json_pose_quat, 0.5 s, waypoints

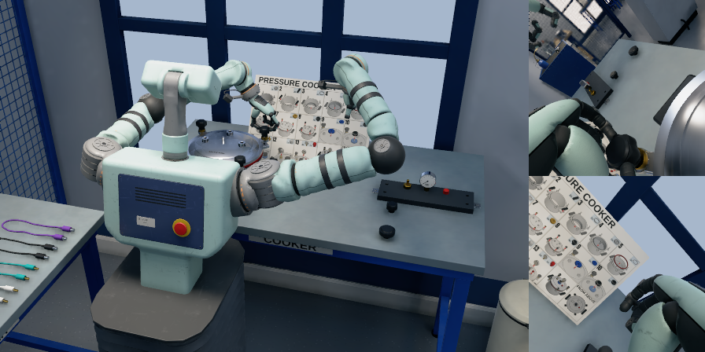R 473 -378 1141, 0 0 -100, 100 -5 0, 28, tips 13 11 90, 13 67 91, 5 36 62. L 509 -108 1035, 1 1 -100, 8 100 1, 18, tips 15 -17 91, 14 -60 92, 5 -36 54. Base. Camera -1153 -607 1924, 82 25 -52, 28 -96 -1
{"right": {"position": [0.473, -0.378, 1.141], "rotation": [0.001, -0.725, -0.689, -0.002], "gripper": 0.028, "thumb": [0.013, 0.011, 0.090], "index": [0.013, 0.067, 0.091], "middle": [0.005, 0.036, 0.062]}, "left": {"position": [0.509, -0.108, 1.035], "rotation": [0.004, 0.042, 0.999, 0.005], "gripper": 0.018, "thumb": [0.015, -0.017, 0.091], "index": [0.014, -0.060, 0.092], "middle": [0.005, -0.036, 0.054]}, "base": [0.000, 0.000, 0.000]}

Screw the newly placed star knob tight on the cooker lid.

{"left": {"position": [0.508, -0.111, 1.034], "rotation": [0.002, 0.369, 0.929, 0.000], "gripper": 0.022, "thumb": [0.014, -0.014, 0.091], "index": [0.014, -0.061, 0.092], "middle": [0.005, -0.036, 0.055]}}
